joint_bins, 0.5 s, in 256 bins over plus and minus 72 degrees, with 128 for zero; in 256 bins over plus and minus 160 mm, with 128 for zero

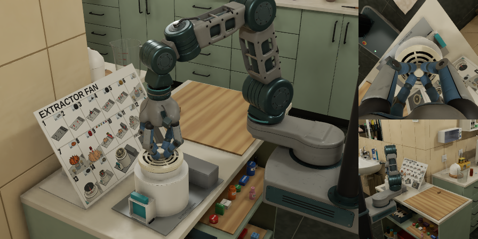R joints 0 -62 10 102 1 68 63, 397 316 171, 1 0 -100, 100 -3 1, 18, tips 0 -18 156, 21 0 157, 0 19 157, -17 0 155. Torso joints 520. Base. Camera -161 1140 797, 46 -75 -47, -86 -51 -1

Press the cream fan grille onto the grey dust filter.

128 128 128 129 128 127 128 5 128 128 128 128 128 128 128 128 128 128 128 128 128 128 128 128
